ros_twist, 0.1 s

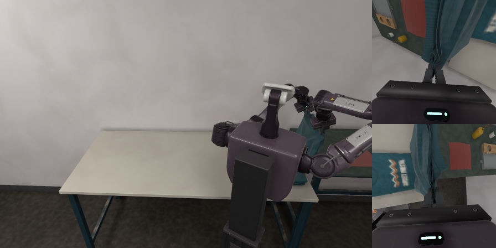R 500 -185 391, 45 -11 -88, 47 -82 34, 7. L 699 -72 388, 55 -22 -81, -44 74 -50, 6. Base. Camera -865 -209 1123, 71 49 -50, 56 -83 -3

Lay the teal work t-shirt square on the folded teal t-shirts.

right_twist: {linear: {x: -0.003, y: 0.005, z: 0.002}, angular: {x: 0.00, y: 0.00, z: 0.00}}
right_gripper: {position: 0.004}
left_twist: {linear: {x: -0.002, y: 0.005, z: 0.002}, angular: {x: 0.00, y: 0.00, z: 0.00}}
left_gripper: {position: 0.005}
cmd_vel: {linear: {x: 0.002, y: -0.003}, angular: {z: 0.00}}
